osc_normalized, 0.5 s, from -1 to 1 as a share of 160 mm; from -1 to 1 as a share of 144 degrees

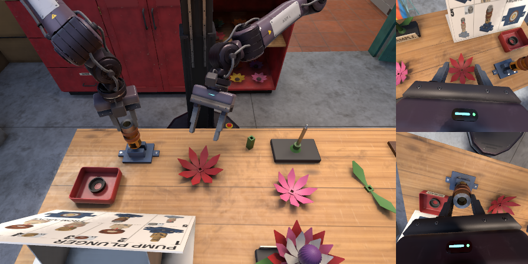R 451 -247 160, 0 0 -100, -24 97 0, 40. L 517 -19 177, 56 -31 -77, -47 -88 0, 61. Base. Camera 927 -46 678, -64 1 -77, 6 100 -4

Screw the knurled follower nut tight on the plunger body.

[0.000, 0.000, 0.000, 0.000, 0.000, -0.002, -0.13, 0.000, 0.000, 0.000, 0.000, 0.000, 0.000, -0.12, 0.000, 0.000, 0.000]
